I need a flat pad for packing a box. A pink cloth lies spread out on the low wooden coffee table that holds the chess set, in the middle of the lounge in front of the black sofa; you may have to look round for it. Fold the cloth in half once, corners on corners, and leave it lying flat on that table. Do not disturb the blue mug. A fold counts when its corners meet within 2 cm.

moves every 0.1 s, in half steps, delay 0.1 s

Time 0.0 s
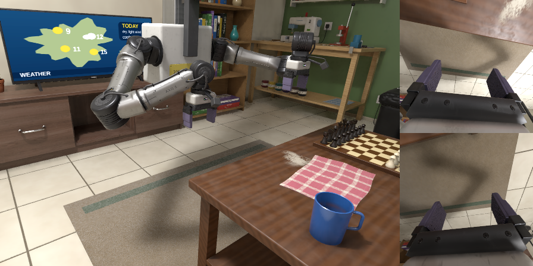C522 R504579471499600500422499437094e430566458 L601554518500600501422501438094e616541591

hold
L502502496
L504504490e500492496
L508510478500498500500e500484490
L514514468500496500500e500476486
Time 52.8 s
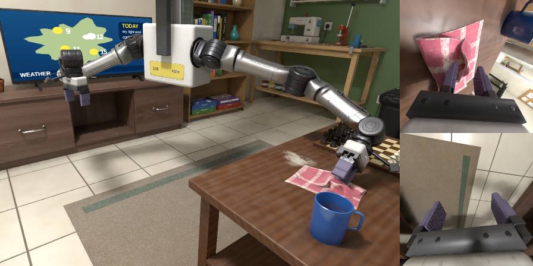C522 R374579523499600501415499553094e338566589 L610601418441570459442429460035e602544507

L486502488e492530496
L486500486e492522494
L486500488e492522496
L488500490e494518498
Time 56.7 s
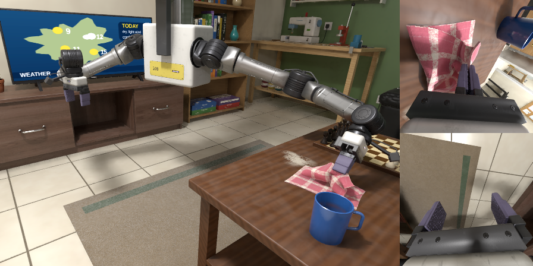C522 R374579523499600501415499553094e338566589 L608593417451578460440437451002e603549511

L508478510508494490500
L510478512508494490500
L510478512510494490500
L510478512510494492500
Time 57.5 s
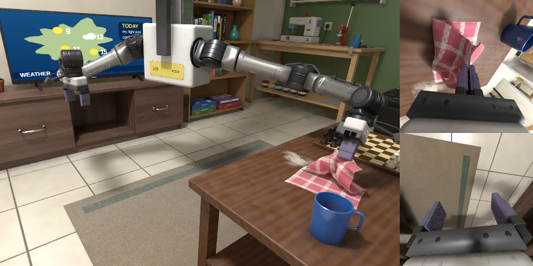C522 R374579523499600501415499553094e338566589 L612584422466588467437453439002e606543516

L510486512510496494500
L510484512508496492500
L512486512508496492500
L512488514508496492500
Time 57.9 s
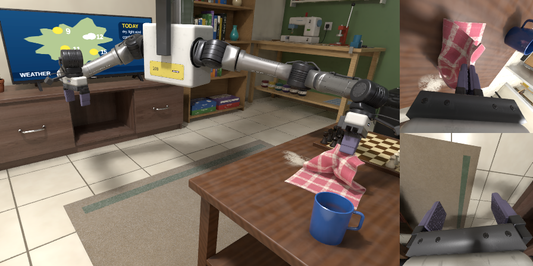C522 R374579523499600501415499553094e338566589 L614581424472592472436460434002e606541517

L512488516508498494500
L512488516508498492500
L514490516508498492500
L512492514508498494500
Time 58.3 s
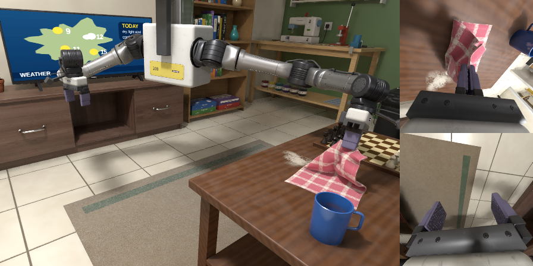C522 R374579523499600501415499553094e338566589 L616578427478595476435467431002e607539518

L508496510506498496500
hold
hold
hold
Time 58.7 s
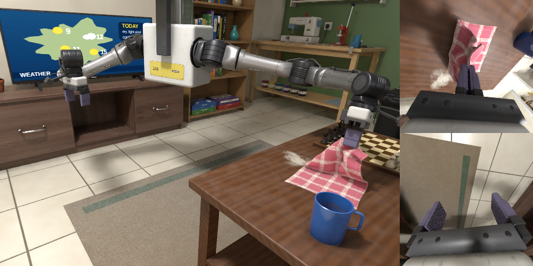C522 R374579523499600501415499553094e338566589 L618578429480596479435471429002e607538518

hold
hold
hold
hold
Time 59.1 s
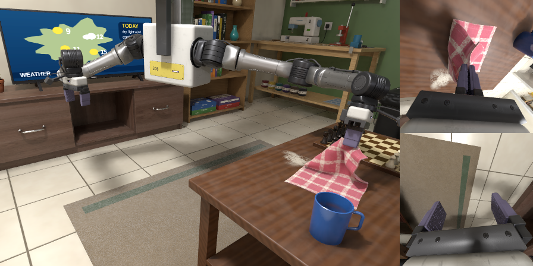C522 R374579523499600501415499553094e338566589 L618578429480596479435471429002e607538518

hold
hold
hold
hold
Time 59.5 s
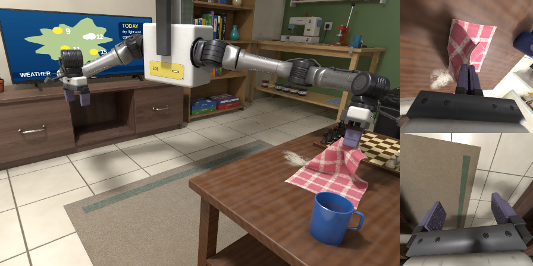C522 R374579523499600501415499553094e338566589 L618578429480596479435471429002e607538518

hold
L500504500e498510500
L498508498500500498500e498510500
L496510498e500502500
L496510496500498496500e500498502
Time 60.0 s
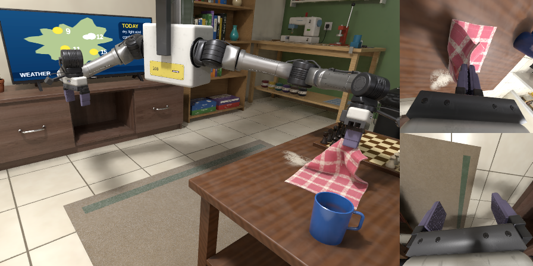C522 R374579523499600501415499553094e338566589 L618578429481596479435471429002e607539518

L496510494
L494512494500498496500
L492514492500500496500
L490514490500500494500
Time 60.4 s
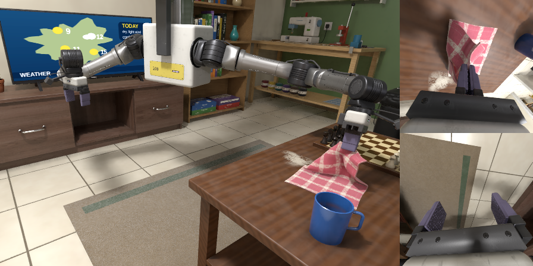C522 R374579523499600501415499553094e338566589 L617581428483596479435473429002e607539518

L488514488500500494500
L486514484500498494500
L486514482502498494500
L486514482502498492500
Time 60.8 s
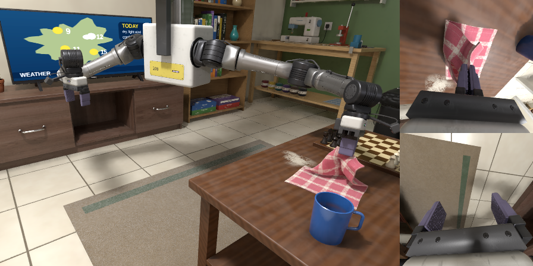C522 R374579523499600501415499553094e338566589 L614584425487597478435475428002e606538516

L486514484504500492500
L484514484504500494500
L486516484504498494500
L488518484504498494500
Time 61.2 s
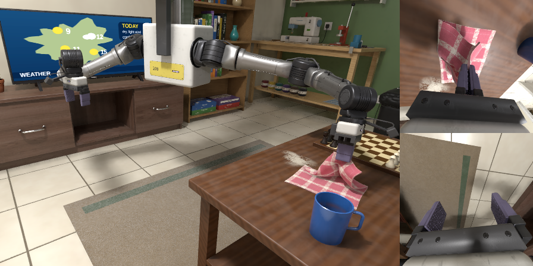C522 R374579523499600501415499553094e338566589 L611587422492598481434480428002e605536512

L486516486504500494500
L486516486504500494500
L486516486504498494500
L488516484506498494500
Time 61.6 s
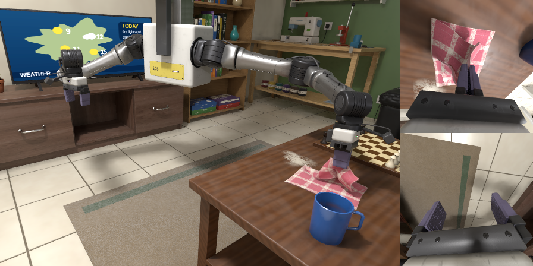C522 R374579523499600501415499553094e338566589 L608590419497599483434485427002e603534507

L486516484506498494500
L486516484506500494500
L486516486506500494500
L488516486506498494500
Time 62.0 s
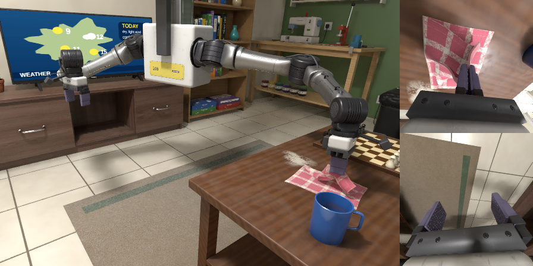C522 R374579523499600501415499553094e338566589 L605594415501599487434491425002e601532501

L492510492
L496502496502500498500
L500500500
hold
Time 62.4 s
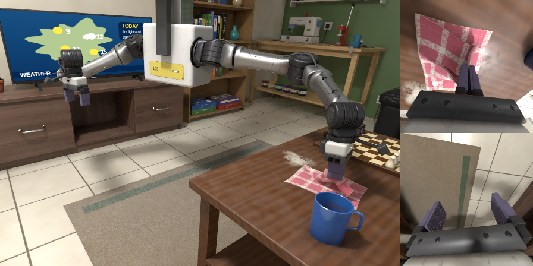C522 R373579522499600501415499553094e338566589 L603596413504599490434495425002e598531497

hold
hold
hold
L498500498496492502500
L498500494490486502500
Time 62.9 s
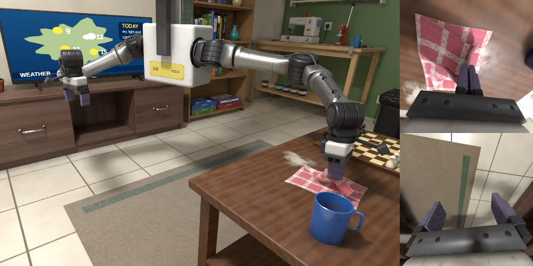C522 R374579523499600501415499553094e338566589 L603596413504599490434495425002e598530497

L500500492488482502500
L500500492486482502500
L498502494486482502500
L498502494486482502500
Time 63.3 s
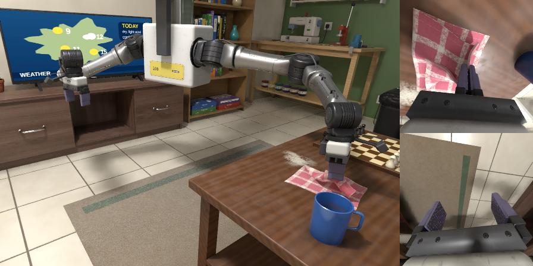C522 R374579523499600501415499553094e338566589 L603596412504598482445487418002e599531499

L498502494488482500500
L498502494488482500500
L498502492488482500500
L498502492488482500500
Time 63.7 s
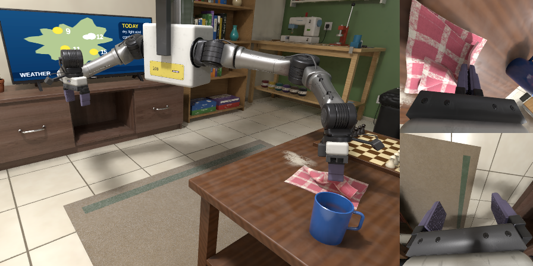C522 R374579523499600501415499553094e338566589 L603597411507596473456479413002e601532502

L496502492488482498500
L496502494488484498500
L496502496492490498500
hold
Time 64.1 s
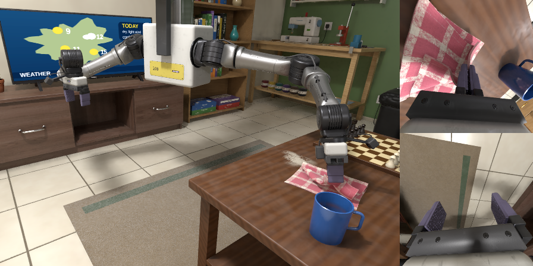C522 R374579523499600501415499553094e338566589 L602597409511594467467472410002e601532503

hold
hold
hold
L502500502510504498500
L502502502520506496500
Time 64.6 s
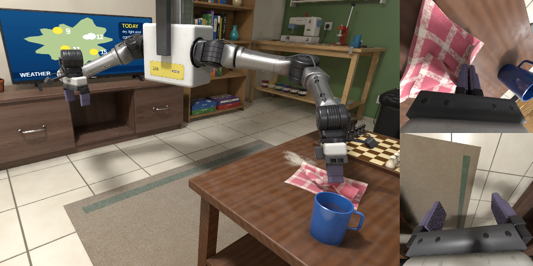C522 R374579523499600501415499553094e338566589 L602597409512594467467472410002e602532503

L502504500524508496500
L502506500524508494500
L502506502524508492500
L500506504522508492500
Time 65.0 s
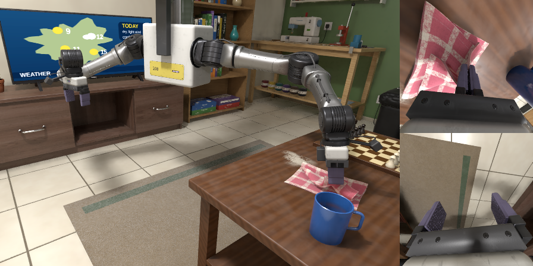C522 R374579522499600501415499553094e338566589 L602598409514597482460489409002e598530497

L502506502522508492500
L502506500522508492500
L500506498520510490500
L498506500520510488500
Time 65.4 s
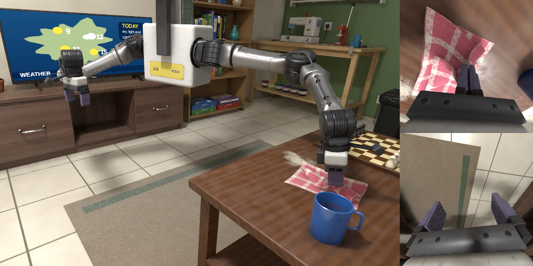C522 R374579523499600501415499553094e338566589 L603599410519598496455506411002e593528490

L498508500520510488500
L498508498520508488500
L498508498520508488500
Re500500500 L498508496518508488500e472510472
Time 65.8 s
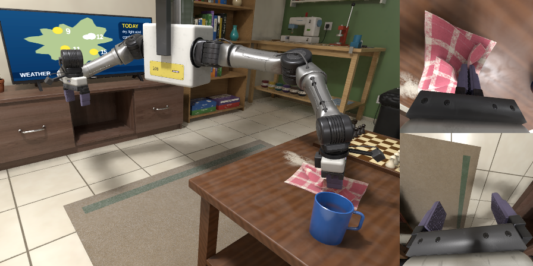C522 R374579523499600501415499553094e338566589 L602601409528596509450522416002e587528483

L498508496514508490500e476514476
L498508500512508492500e482512482
L496506498510506492500
L498506498508504492500
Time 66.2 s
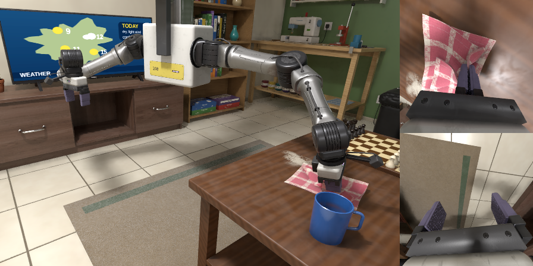C522 R374579523499600501415499553094e338566589 L601603409535592516447534422002e581530478

L498506496508504494500
L496506496508504496500
L496504496506504496500
L496504496504504496500
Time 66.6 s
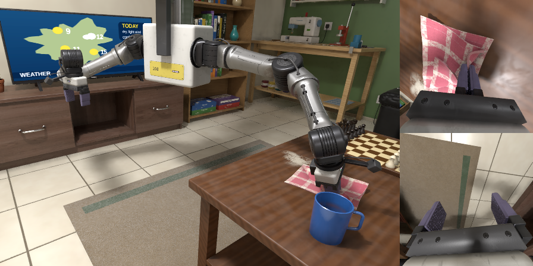C522 R374579523499600501415499553094e338566589 L601604408540590520447540426002e578531474

L498504496504502496500
L498504496502502498500
hold
hold
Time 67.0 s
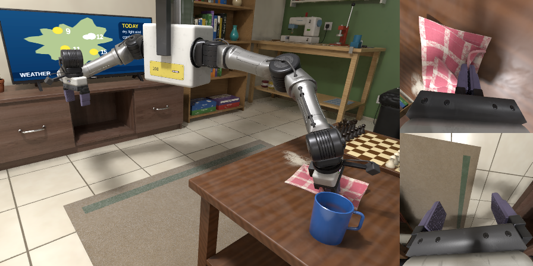C522 R374579523499600501415499553094e338566589 L600605407542588521446543427002e575532472

hold
L500500502
L502502502
L504502504
L504502504500500500515
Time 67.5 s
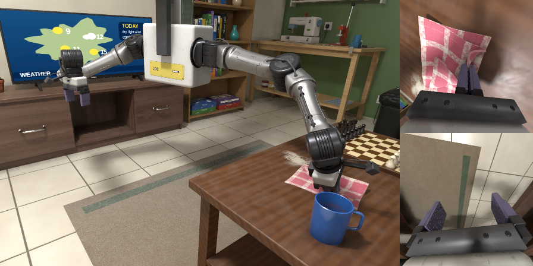C522 R374579523499600501415499553094e338566589 L600605407542588521446543427002e576532473

L502500504500500500510
hold
hold
hold
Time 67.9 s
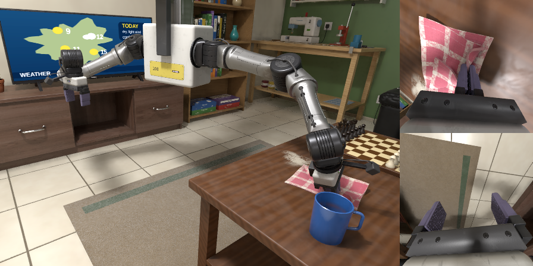C522 R374579523499600501415499553094e338566589 L601605408542588521446543427008e576532473

hold
L500500500500500500506
L500496502
L500492502
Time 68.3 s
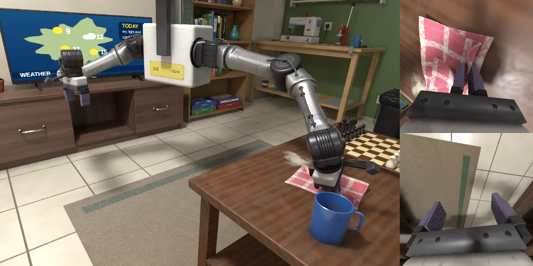C522 R374579523499600501415499553094e338566589 L601605408542588521446543427012e576532473

L498486500
L494482498
L492478498
L492474500500500500506
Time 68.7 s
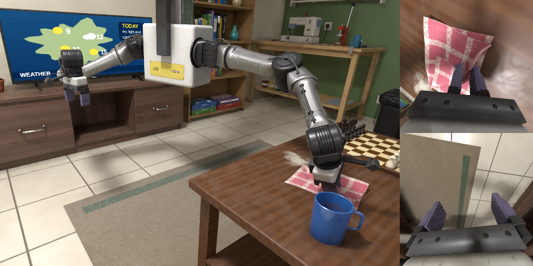C522 R374579523499600501415499553094e338566589 L600602408542588521446543427018e577530474

L492470506500500502500
L494468514498500506506
L496470518496500508500
L496474522496500510506
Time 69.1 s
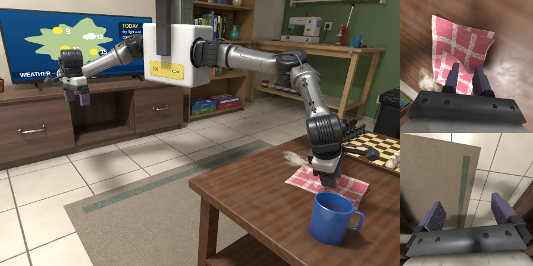C522 R373579522499600501415499553094e338566589 L599595410539590520445540427030e581528477

L494478524496502510500
L492480526494502512507
L492482528494500512500
L492482530494500512507
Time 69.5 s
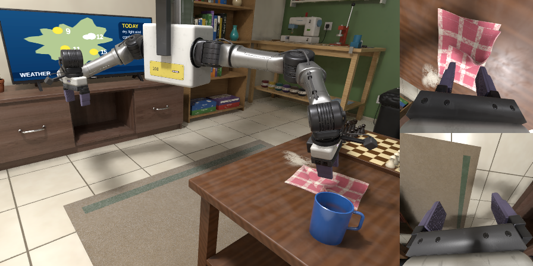C522 R373579523499600501415499553094e338566589 L597591415532593516441533426043e589527485

L492482532494500512500
L492484536494500514507
L492486538494500514500
L492486540494500514507
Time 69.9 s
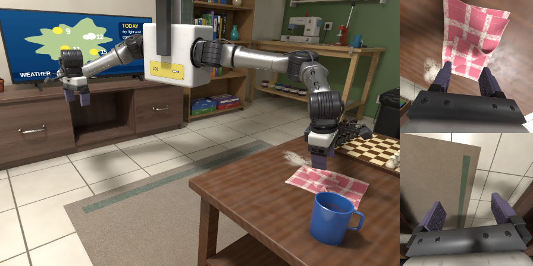C522 R374579523499600501415499553094e338566589 L596587422524596512439524425058e597528495

L490486542494502516500
L488488544494502516508
L488490546492500516500e526524562
L488492548492500518508
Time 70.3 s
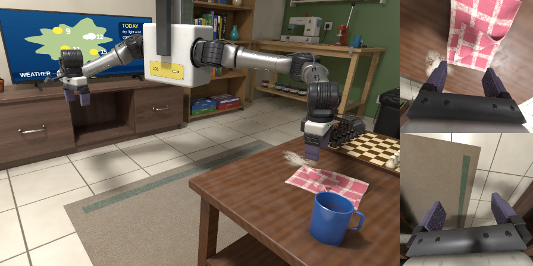C522 R374579523499600501415499553094e338566589 L594584431513599507436514424073e603531506

L488494552492500518500
L490496550494502518500
L494498532496502512500
hold
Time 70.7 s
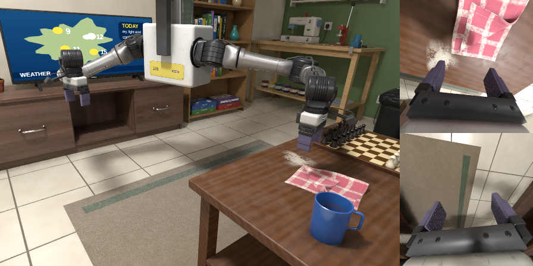C522 R374579523499600501415499553094e338566589 L592583441501600501434501424081e608536520

L498500498
hold
hold
L500500502
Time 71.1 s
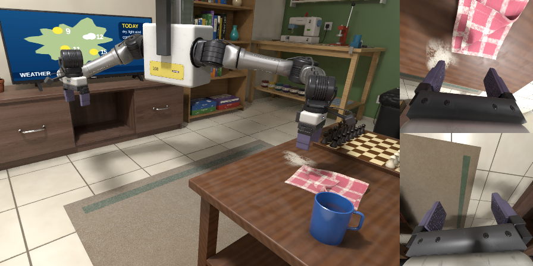C522 R373579522499600501415499553094e338566589 L591583442500600501434501425081e609537522

hold
L500500502
hold
hold
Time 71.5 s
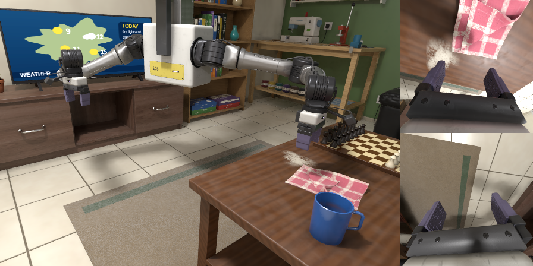C522 R374579523499600501415499553094e338566589 L592583442500600501434501425081e609537522

hold
L506504496498494498490
L512506492498488494478
L518508486498482492500
L524510482496480490465
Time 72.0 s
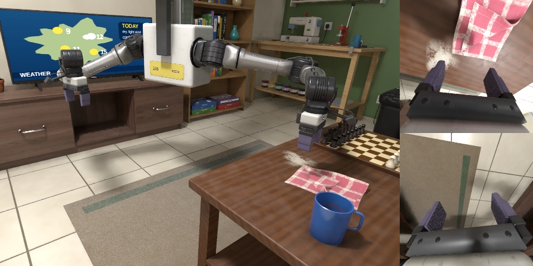C522 R374579523499600501415499553094e338566589 L593584441502600500438501422081e609536521

L530512478496476488500
L534514476496474486468e494500480
L538514472494470484500
L540514470494468484474
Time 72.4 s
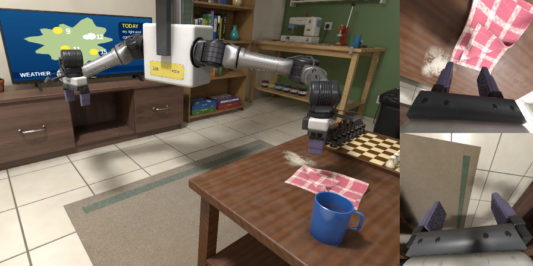C522 R374579523499600501415499553094e338566589 L599586437510599499452504412047e608535518

L542516470494468484500
L542518470494468484481
L540518472494470484500
L536518474494472486494
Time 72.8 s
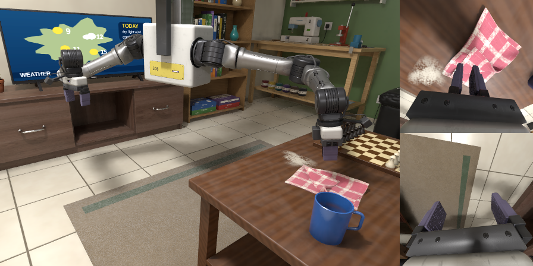C522 R374579523499600501415499553094e338566589 L607590431522598498474504403012e606534512

L532518478494476488500
L526518480496478490495
L520520486498484492500
L512520492498488494500
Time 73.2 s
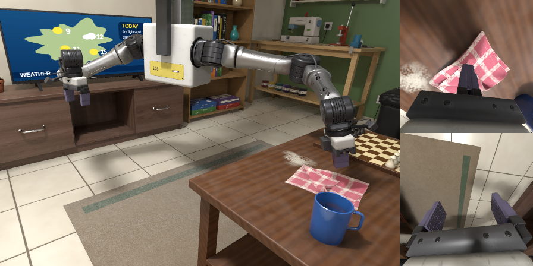C522 R374579523499600501415499553094e338566589 L614594426531595500493502400000e603532505

L506520498498492496500
L502518500
L500520500500498498500
L500520500
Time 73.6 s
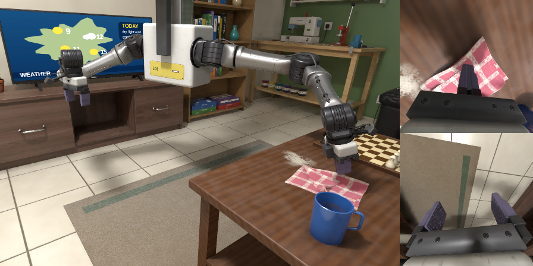C522 R374579523499600501415499553094e338566589 L615598425533594501499501400000e601531503

L500520500
L500518500
L500512500
hold
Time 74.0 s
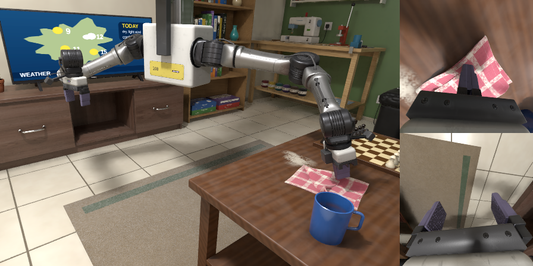C522 R374579523499600501415499553094e338566589 L615602424534594501500501400000e600531501

hold
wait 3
L498500498
hold
hold
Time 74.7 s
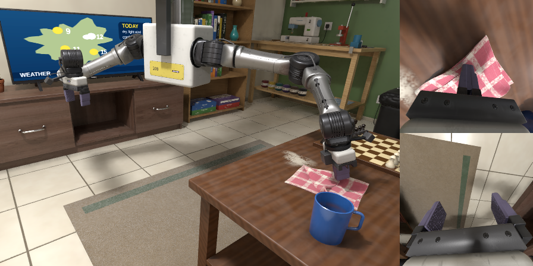C522 R374579523499600501415499553094e338566589 L615602424534594501500501400000e600531501

hold
hold
L500502500
hold
L500504500
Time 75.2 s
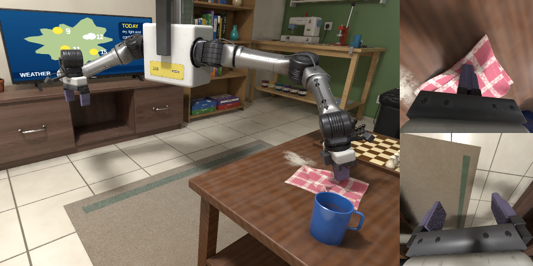C522 R374579523499600501415499553094e338566589 L615603424534594501500501400000e600531500

L500504500
L500504500
L500504500
L500504500
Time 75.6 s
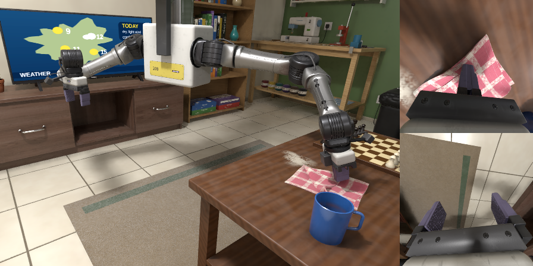C522 R374579523499600501415499553094e338566589 L615603424534594501500501400000e600531500

L500504500
hold
L500504500
hold
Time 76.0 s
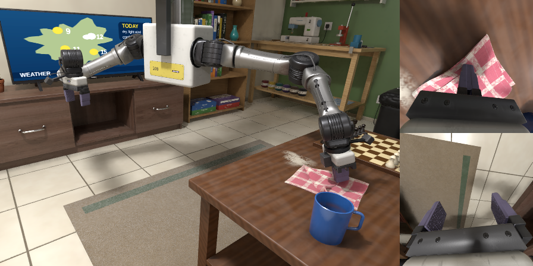C522 R374579523499600501415499553094e338566589 L615604424534594501500501400000e600531500

L500504500
hold
L500504500
hold
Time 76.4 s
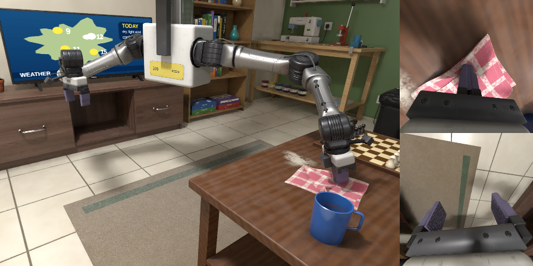C522 R374579523499600501415499553094e338566589 L615605424534594501500501400000e599531499

L500504500
hold
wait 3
L498500500
L494500500
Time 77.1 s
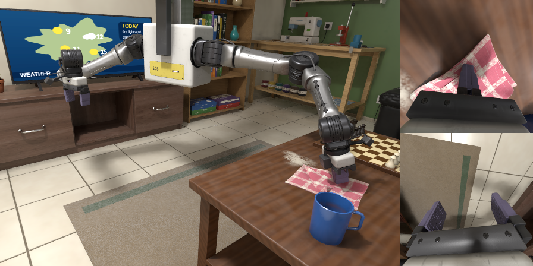C522 R374579523499600501415499553094e338566589 L615605424534594501500501400000e599531499

L490500500
L490500500
L488500500
L488500500
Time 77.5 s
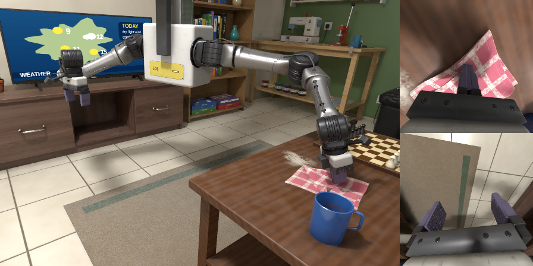C522 R374579523499600501415499553094e338566589 L614605424534594501500501400000e599531499

L488500500
L488500500
L488500500
L490500500
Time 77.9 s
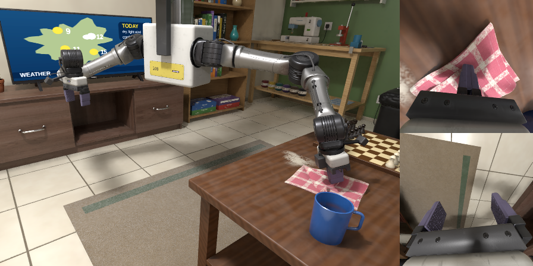C522 R374579523499600501415499553094e338566589 L611605424534594501500501400000e599530499

hold
hold
hold
L504498500
L510494500
